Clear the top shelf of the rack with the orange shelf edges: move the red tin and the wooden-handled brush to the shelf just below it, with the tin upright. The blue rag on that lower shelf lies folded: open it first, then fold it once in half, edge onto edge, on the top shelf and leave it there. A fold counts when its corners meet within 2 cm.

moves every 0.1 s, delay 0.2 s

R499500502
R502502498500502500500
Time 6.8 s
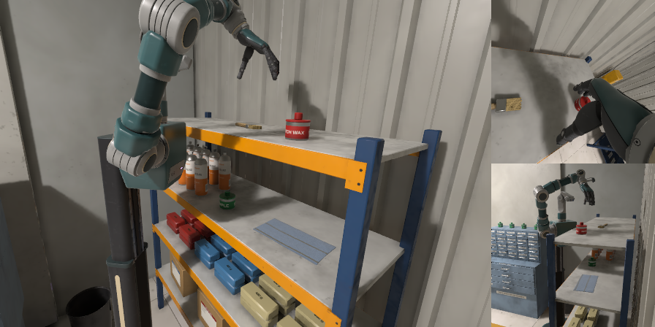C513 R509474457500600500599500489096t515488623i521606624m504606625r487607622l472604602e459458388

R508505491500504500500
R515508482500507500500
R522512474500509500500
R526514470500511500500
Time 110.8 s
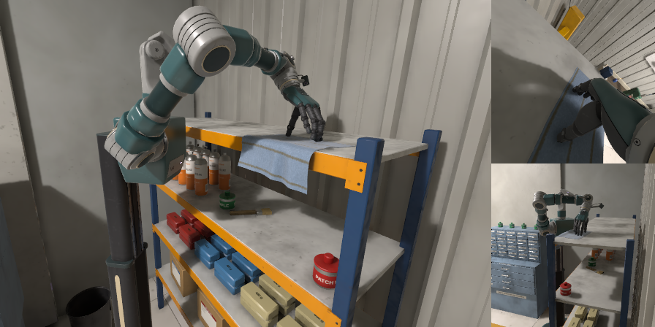C513 R544518422495600496561500420096t515491624i521603625m504603625r487602621l473598605e480470381

R515504516
R516504515i500500499
R516504515i500499500
R515504515
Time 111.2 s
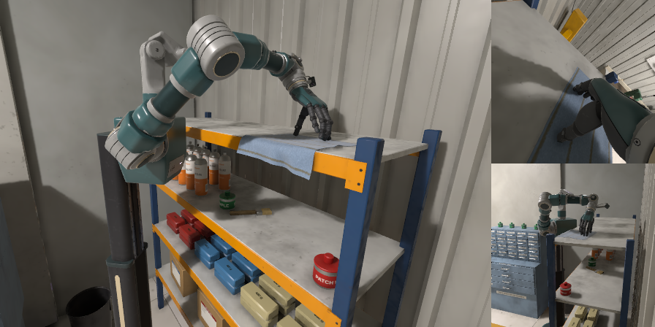C513 R550518427495600496561500421096t515492624i522604625m504603625r487602621l473598605e483470387

R513504514i500499501
R509504510t502500500
Ri499499501
Rt502501500m502498501
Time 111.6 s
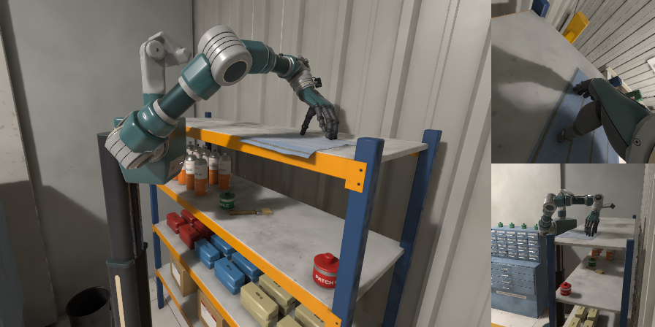C513 R557518432495600496561500421096t515491624i522604625m504603625r487602621l473598605e487473394

hold
Rt501502500i500499501
Rt500503500
R499504503501499501500t500504500m501497500
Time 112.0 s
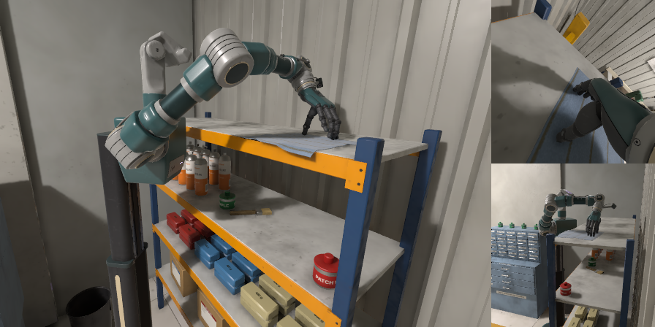C513 R558518433495600496561500421096t516492624i521603625m504603625r487602621l473599605e488473395

R499504504501497501500i500499500
R500504506501493501500
R500504506501493501500t499501501m500498501
R499504504501496501500m500499501
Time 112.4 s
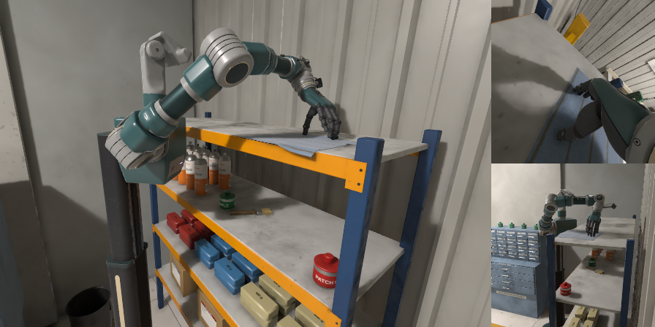C513 R558518433495600495562500422092t516494624i521602626m505602625r487602621l473599605e488473395

hold
Ri501502499m500500501
Rm500501500
R496505501i502503499
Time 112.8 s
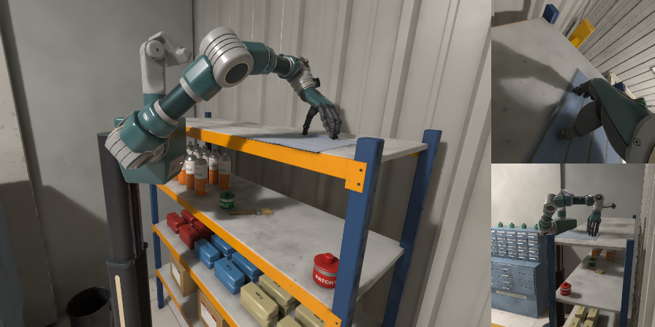C513 R558518434495600495567500426090t516495625i520600626m504601626r487602621l473599605e487473394

R493505498m500501500
R492505498i501504498
R494505499i500504498
Ri500505498m499500500
Ri500505497
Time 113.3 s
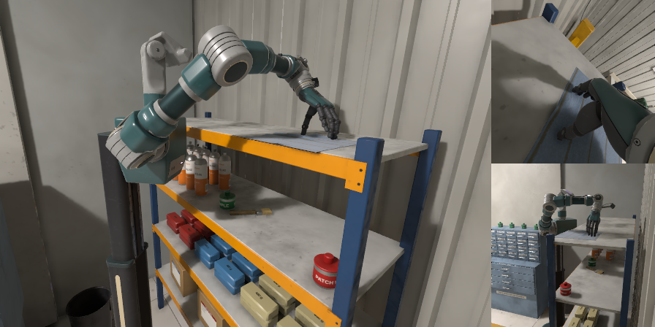C513 R557518433496600496567500426092t516495625i522601626m505602625r487602621l473599605e486473391

Ri499506497
R498500501i499507496e499499501
R497493500i499507496e497496502
R497484500i500507496e496495503
R496477500t499498500i501500500e495494503
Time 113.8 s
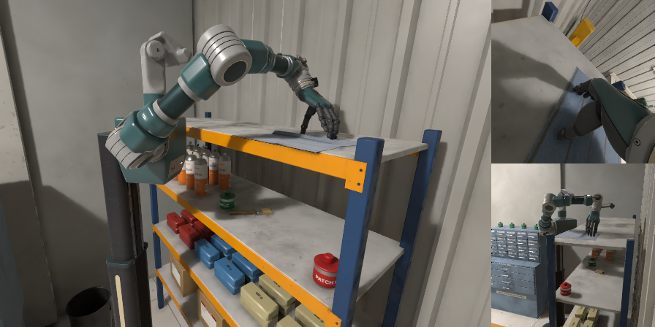C513 R556518433495600496567500426093t516495625i521603625m504603625r487602621l473599605e486472391

R496478501t499497500i500497501
R496483501t500497500i500497501
R498489501
Rt500499500
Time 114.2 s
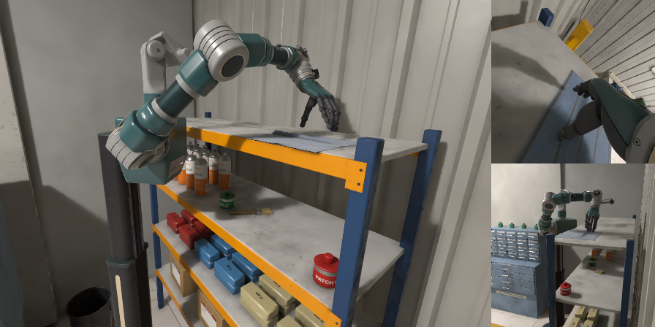C513 R556511432494600496567501426094t515493625i521603625m504602625r487602621l473599605e484470392

hold
hold
R498500502
Rm500498500
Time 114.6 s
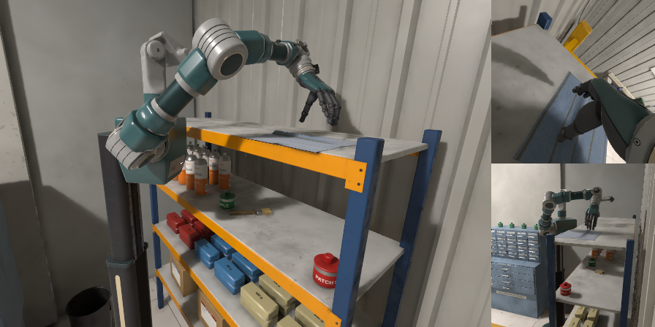C513 R556508432494600496567501426095t515491624i521600626m504602625r487602621l473600605e484469393

Rt500499500i498503499m500483498r500490501l499500500
Rt500498499i496505498m501454481r501465494l502478505
Rt500497499i495505498m502448462r502441468l505449493
Rt500497499m502461458r503450449l507441466
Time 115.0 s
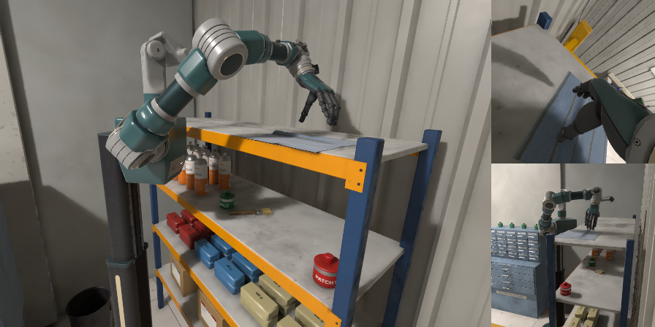C513 R555508432494600496567501426091t515491624i520601626m504592625r487597622l472599605e484469393

Rm502484470r502473456l505462453
Rr501495476l501490464
Rm500498493l499501483
Rt500502501i500498501m500500495l500501495
